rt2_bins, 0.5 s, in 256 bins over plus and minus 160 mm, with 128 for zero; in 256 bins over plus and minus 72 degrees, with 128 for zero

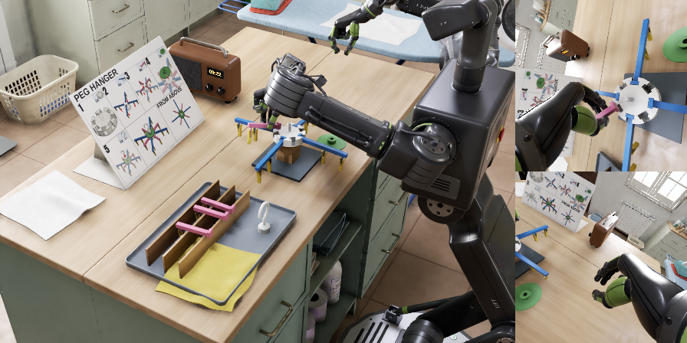R 486 -379 221, 0 26 -97, 99 12 3, 15, tips 15 31 125, 24 62 125, 6 62 125, -10 41 66, -21 39 59. L 538 -2 137, 6 31 -95, -71 68 18, 6, tips 15 -36 123, 24 -57 125, 6 -57 125, -10 -42 56, -22 -41 51. Base. Camera -228 1393 1162, 40 -69 -60, -87 -50 0

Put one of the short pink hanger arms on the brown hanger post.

0 128 128 128 128 128 128 214 128 128 128 128 128 128 128 128 128 128 128 128 128 128 128 128 130 125 127 122 125 255 128 128 128 128 128 128 128 128 128 128 128 128 128 128 128 128 128 128
